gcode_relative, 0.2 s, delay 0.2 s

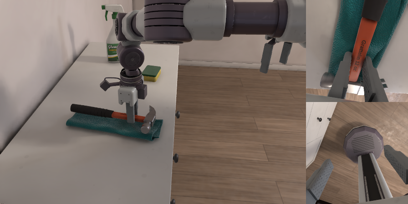R 309 14 1011, 0 0 -100, 0 -100 0, 104. L 524 425 855, 1 -1 -100, 58 -81 1, 21. Camera -102 860 1394, 65 -54 -53, -64 -77 1

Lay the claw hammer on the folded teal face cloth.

T2 G91 G1 X0.3 Y0.1 Z-4.2 A0.0 B0.0 C0.0 S0.0
